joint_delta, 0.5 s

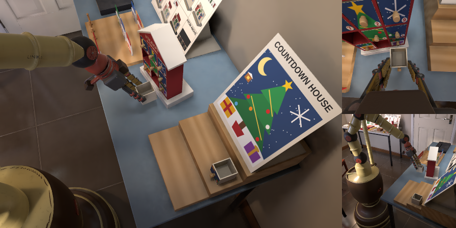R joints -29 -9 34 103 -25 29 44, 552 222 889, 46 2 -89, 7 -100 1, 51. Torso joints 24. Base. Camera 474 -325 1639, 18 48 -86, 94 -35 0

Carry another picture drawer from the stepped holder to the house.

R449538510453467506563490
